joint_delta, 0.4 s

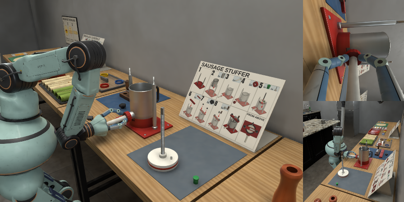R joints 63 64 138 113 108 -167, 313 -234 65, 100 -2 0, -1 -55 84, 27, tips 0 -22 147, 19 11 147, -18 11 146. Torso joints 277. Base. Camera -178 -1087 566, 56 73 -40, 78 -62 -3

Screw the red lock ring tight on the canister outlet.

R487500493513503556500t500500500i500501500m499500501 B500500500
